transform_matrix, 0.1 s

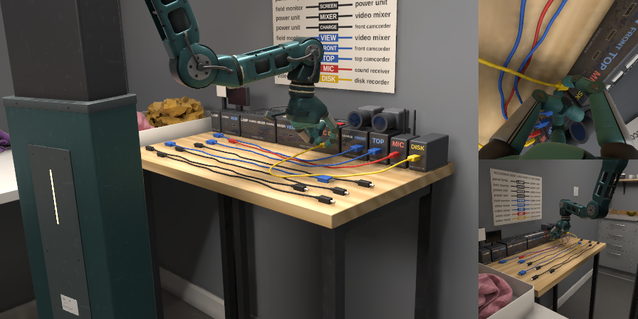R 451 -211 40, 56 -7 -83, 80 -22 56, 25, tips 0 29 107, 14 8 152, -14 8 152. Base. Camera -724 -786 355, 79 55 -26, 56 -83 -5
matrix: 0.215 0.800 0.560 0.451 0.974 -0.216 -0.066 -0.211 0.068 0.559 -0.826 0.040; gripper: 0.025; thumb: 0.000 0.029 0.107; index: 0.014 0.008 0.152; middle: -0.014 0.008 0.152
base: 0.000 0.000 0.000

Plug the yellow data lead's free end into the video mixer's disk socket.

matrix: 0.213 0.786 0.580 0.454 0.975 -0.212 -0.071 -0.211 0.067 0.581 -0.811 0.039; gripper: 0.010; thumb: 0.000 0.030 0.107; index: 0.005 0.003 0.148; middle: -0.006 0.003 0.147
